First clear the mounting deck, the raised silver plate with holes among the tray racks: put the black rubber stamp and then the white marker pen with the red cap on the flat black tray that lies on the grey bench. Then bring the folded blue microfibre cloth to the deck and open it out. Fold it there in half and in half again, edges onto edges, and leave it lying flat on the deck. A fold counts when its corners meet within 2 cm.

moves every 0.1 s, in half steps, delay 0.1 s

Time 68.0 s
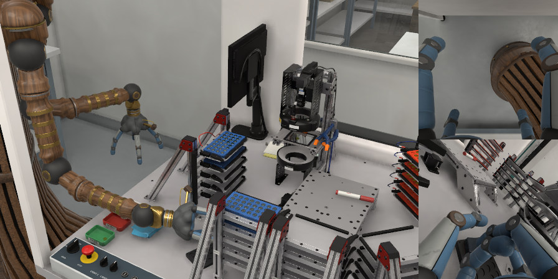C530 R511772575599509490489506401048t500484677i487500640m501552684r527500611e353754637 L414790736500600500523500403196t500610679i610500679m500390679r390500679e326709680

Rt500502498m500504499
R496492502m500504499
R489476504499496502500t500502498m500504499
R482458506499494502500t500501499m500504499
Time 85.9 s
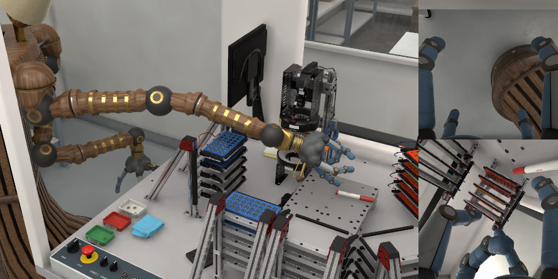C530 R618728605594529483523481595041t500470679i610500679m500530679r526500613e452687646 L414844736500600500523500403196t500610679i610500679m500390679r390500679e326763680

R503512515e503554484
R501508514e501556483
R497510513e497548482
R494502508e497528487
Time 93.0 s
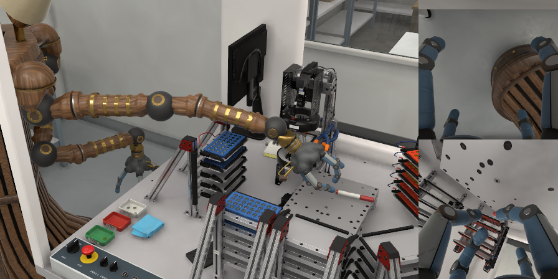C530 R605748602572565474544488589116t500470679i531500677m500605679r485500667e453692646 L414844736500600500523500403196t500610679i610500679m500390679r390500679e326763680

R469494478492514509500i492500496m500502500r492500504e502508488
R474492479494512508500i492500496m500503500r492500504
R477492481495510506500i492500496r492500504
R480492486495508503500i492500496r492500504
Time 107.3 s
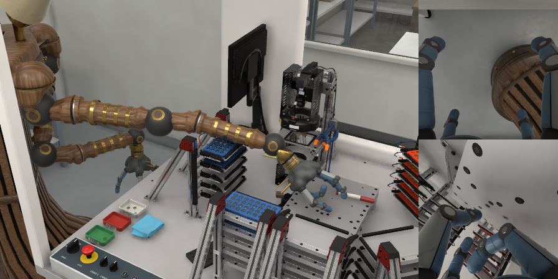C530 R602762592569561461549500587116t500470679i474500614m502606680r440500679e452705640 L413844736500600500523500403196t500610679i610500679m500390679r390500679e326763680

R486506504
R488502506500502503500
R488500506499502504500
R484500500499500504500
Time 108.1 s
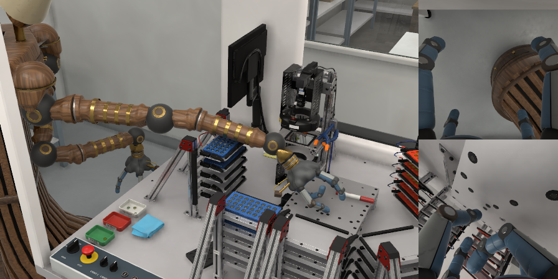C530 R601763593566564461551499586117t500470679i474500614m499607680r440500679e452703643 L414844736500600500523500403196t500610679i610500679m500390679r390500679e326763680

hold
R486500501500500503500
R485500503
R486498504499500504500
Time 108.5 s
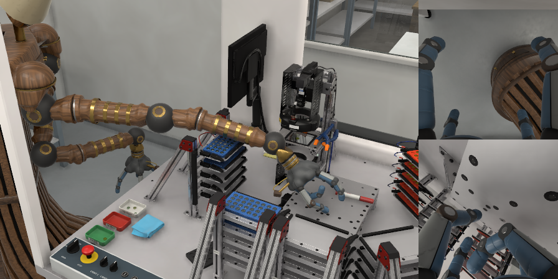C530 R600763593566565462551499586117t500470679i474500614m499607680r440500679e452702643 L414844736500600500523500403196t500610679i610500679m500390679r390500679e326763680

R488498506
R486502501499500504500
R486500504
R486500501499502504500
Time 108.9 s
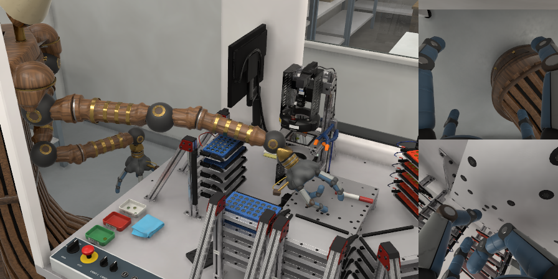C530 R599763593565566462551499586117t500470679i474500614m499607680r440500679e452702643 L414844736500600500523500403196t500610679i610500679m500390679r390500679e326763680

hold
R486500501
R486500501
hold
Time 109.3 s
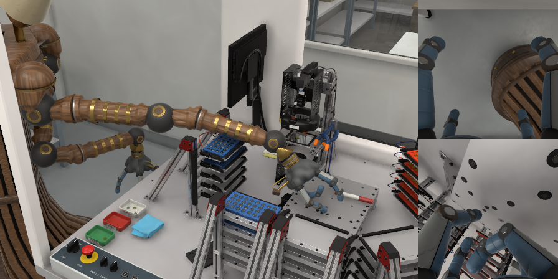C530 R599763593564567462552499585118t500470679i474500614m500607680r440500679e452702642 L414844736500600500523500403196t500610679i610500679m500390679r390500679e326763680

hold
hold
hold
hold
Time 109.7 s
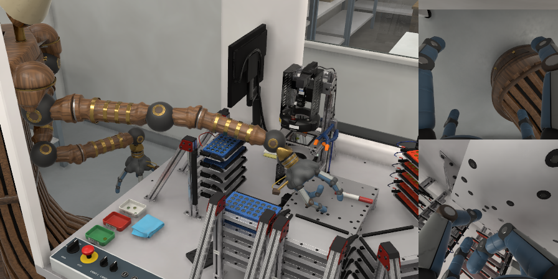C530 R599763593563567462552499585118t500470679i474500614m500607680r440500679e452701643 L414844736500600500523500403196t500610679i610500679m500390679r390500679e326763680

hold
hold
hold
hold
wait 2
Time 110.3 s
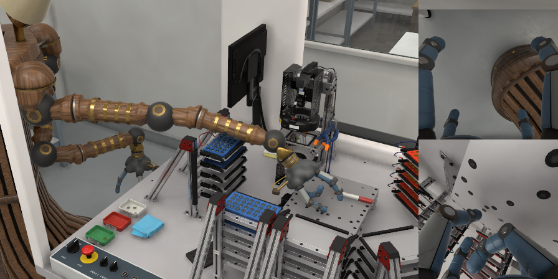C530 R599763593563567462552499585118t500470679i474500614m500607680r440500679e452701643 L414844736500600500523500403196t500610679i610500679m500390679r390500679e326763680

hold
hold
hold
hold
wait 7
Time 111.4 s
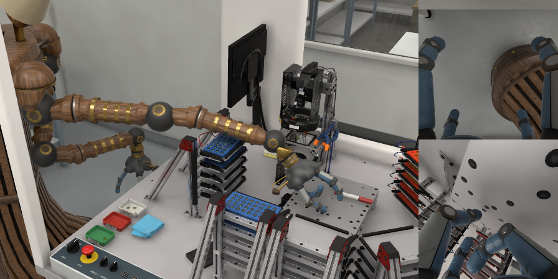C530 R599763593563567462552499585118t500470679i474500614m500607680r440500679e452701643 L414844736500600500523500403196t500610679i610500679m500390679r390500679e326763680

hold
hold
hold
hold
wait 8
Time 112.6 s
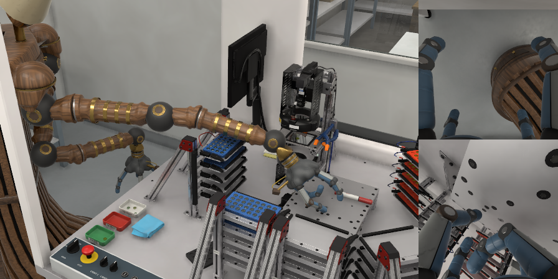C530 R599763593563567462552499585118t500470679i474500614m500607680r440500679e452701643 L414844736500600500523500403196t500610679i610500679m500390679r390500679e326763680

hold
hold
hold
hold
hold
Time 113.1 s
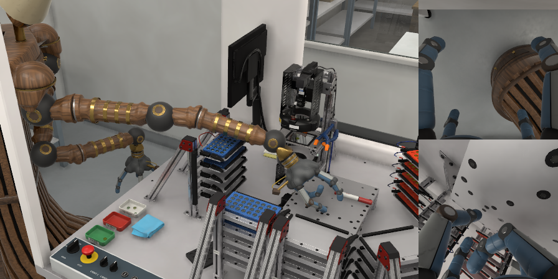C530 R599763593563567462552499585118t500470679i474500614m500607680r440500679e452701643 L414844736500600500523500403196t500610679i610500679m500390679r390500679e326763680

hold
hold
hold
hold
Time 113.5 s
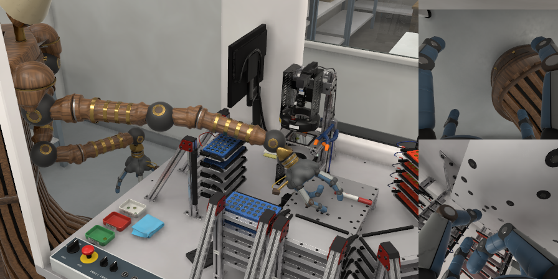C530 R599763593563567462552499585118t500470679i474500614m500607680r440500679e452701643 L414844736500600500523500403196t500610679i610500679m500390679r390500679e326763680

hold
hold
hold
hold
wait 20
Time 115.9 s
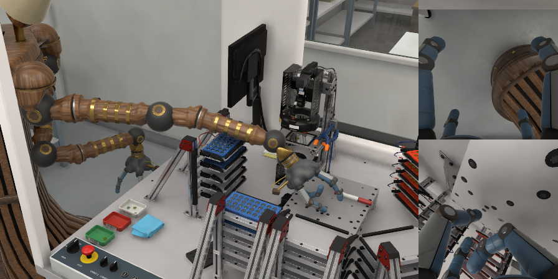C530 R599763593563567462552499585118t500470679i474500614m500607680r440500679e452701643 L414844736500600500523500403196t500610679i610500679m500390679r390500679e326763680

hold
hold
hold
hold
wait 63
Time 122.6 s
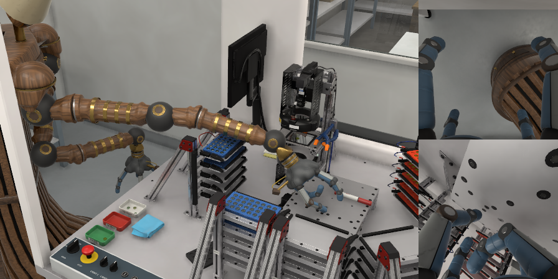C530 R599763593563567462552499585118t500470679i474500614m500607680r440500679e452701643 L414844736500600500523500403196t500610679i610500679m500390679r390500679e326763680

hold
hold
hold
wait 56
R489494501
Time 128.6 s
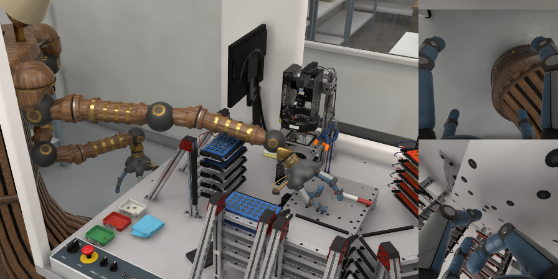C530 R599763593563567462552499585118t500470679i474500614m500607680r440500679e452701643 L414844736500600500523500403196t500610679i610500679m500390679r390500679e326763680

R492486501
R495484506497500500500
R497490510497500497500
R502494520497498495500
